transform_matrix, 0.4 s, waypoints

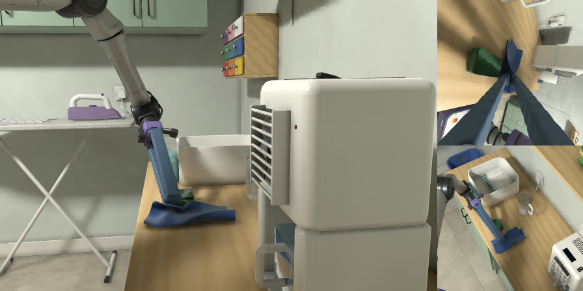R 364 -567 45, -83 -18 -53, -51 -13 85, 2. Camera -682 -554 357, 98 -13 -16, -14 -99 -1
matrix: 0.222 -0.513 -0.829 0.364 -0.975 -0.129 -0.181 -0.567 -0.014 0.848 -0.529 0.045; gripper: 0.002

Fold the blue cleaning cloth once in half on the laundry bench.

matrix: 0.213 -0.517 -0.829 0.380 -0.977 -0.123 -0.174 -0.563 -0.012 0.847 -0.531 0.062; gripper: 0.036
